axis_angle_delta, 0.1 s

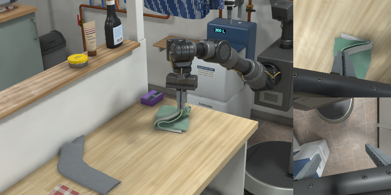R 313 51 207, 0 0 -100, 0 100 0, 110. L 166 840 95, -4 12 -99, 96 27 -1, 4. Camera -604 2133 879, 52 -73 -44, -82 -57 -4

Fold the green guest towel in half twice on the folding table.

right position: 0.0 0.0 0.0
left position: -1.0 0.3 -1.3; rotation: -0.95 -0.32 0.00 1.0; gripper: 0.0
